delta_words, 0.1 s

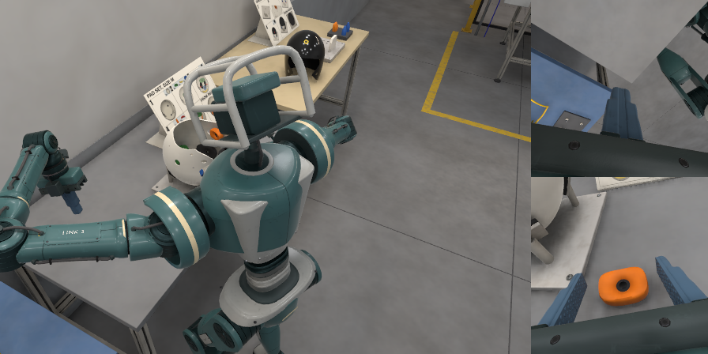R -18 1108 1326, -85 47 22, 25 0 97, 84. L -487 830 747, 21 97 -15, 98 -22 -2, 0. Base. Camera 1151, 3 68 74, 100 -4 0

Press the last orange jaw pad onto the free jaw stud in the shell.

R right 1 down 14 near 1 tipaway 0 L right 0
